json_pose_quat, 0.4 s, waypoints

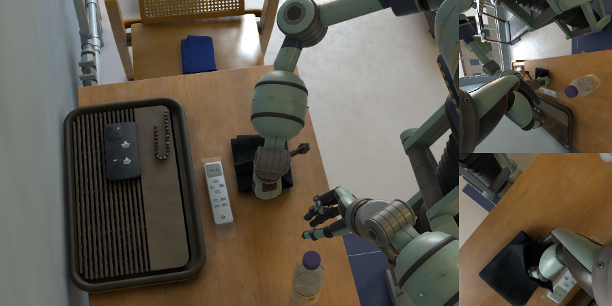R 461 -135 41, 7 -81 -58, -5 58 -81, 17, tips 15 32 124, 24 65 126, 6 63 125, -10 40 64. L 441 188 349, 73 -11 -68, 42 85 32, 25, tips 15 -27 124, 23 -66 125, 6 -67 125, -10 -40 66. Camera 691 818 1578, -8 -55 -83, -99 15 0
{"right": {"position": [0.461, -0.135, 0.041], "rotation": [0.021, -0.037, 0.889, -0.456], "gripper": 0.017, "thumb": [0.015, 0.032, 0.124], "index": [0.024, 0.065, 0.126], "middle": [0.006, 0.063, 0.125], "ring": [-0.010, 0.040, 0.064]}, "left": {"position": [0.441, 0.188, 0.349], "rotation": [0.398, 0.269, 0.875, 0.060], "gripper": 0.025, "thumb": [0.015, -0.027, 0.124], "index": [0.023, -0.066, 0.125], "middle": [0.006, -0.067, 0.125], "ring": [-0.010, -0.040, 0.066]}}

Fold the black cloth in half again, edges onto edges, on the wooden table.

{"right": {"position": [0.462, -0.117, 0.042], "rotation": [0.022, -0.036, 0.893, -0.449], "index": [0.024, 0.065, 0.125], "middle": [0.006, 0.062, 0.124], "ring": [-0.010, 0.040, 0.065]}, "left": {"middle": [0.006, -0.068, 0.125]}}
